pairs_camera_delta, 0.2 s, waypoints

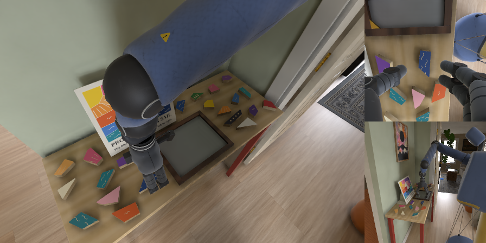R -100 153 543, -6 61 79, 52 70 -49, 62, tips 0 -47 177, 15 38 178, -15 38 178. Base. Camera 629, 7 -60 -80

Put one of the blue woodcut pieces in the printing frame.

position x=-9 y=+16 z=+14 rotation rx=+0.1 ry=-1.2 rz=-0.8 grip=-6 thumb thumb_x=+0 thumb_y=+2 thumb_z=+0 index index_x=+0 index_y=-3 index_z=+0 middle middle_x=+0 middle_y=-3 middle_z=+0 | base forward=+0 left=+0 turn_left=+0.0
